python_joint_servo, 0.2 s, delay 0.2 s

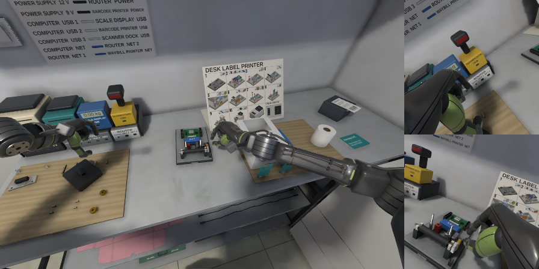R joints 64 43 -81 104 20 -30 77, 561 -45 918, 28 48 -83, 86 26 44, 0, tips 15 35 124, 16 57 126, 6 44 68, -10 41 60, -21 40 54. L joints 68 86 -71 117 61 -45 50, 487 364 976, 19 -16 -97, -98 -9 -18, 39, tips 14 -10 115, 15 -85 116, 6 -43 74, -10 -40 66, -21 -39 59. Torso joints 408. Base. Head 0 44. Camera 105 1 1381, 72 0 -69, 0 -100 0
right.servo_j([1.109, 0.757, -1.416, 1.817, 0.355, -0.517, 1.339])
right.gripper.move(0.000)
right.move_thumb(0.015, 0.035, 0.124)
right.move_index(0.016, 0.057, 0.126)
right.move_middle(0.006, 0.044, 0.068)
right.move_ring(-0.010, 0.041, 0.060)
right.move_little(-0.021, 0.040, 0.054)
left.servo_j([1.188, 1.493, -1.242, 2.037, 1.062, -0.794, 0.871])
left.gripper.move(0.039)
left.move_thumb(0.014, -0.010, 0.115)
left.move_index(0.015, -0.085, 0.116)
left.move_middle(0.006, -0.043, 0.074)
left.move_ring(-0.010, -0.040, 0.066)
left.move_little(-0.021, -0.039, 0.059)
torso.move(0.408)
base.move(0.000, 0.000, 0.000)
head.move(0.001, 0.760)

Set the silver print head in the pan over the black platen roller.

right.servo_j([1.624, 0.671, -1.831, 1.694, 1.082, -0.405, 0.913])
right.gripper.move(0.017)
right.move_thumb(0.015, 0.024, 0.124)
right.move_index(0.015, 0.070, 0.125)
right.move_middle(0.006, 0.043, 0.073)
right.move_ring(-0.010, 0.040, 0.065)
right.move_little(-0.021, 0.040, 0.058)
left.servo_j([1.196, 1.620, -1.221, 1.901, 1.252, -0.810, 0.650])
left.gripper.move(0.040)
left.move_thumb(0.015, -0.009, 0.115)
torso.move(0.405)
head.move(0.003, 0.759)
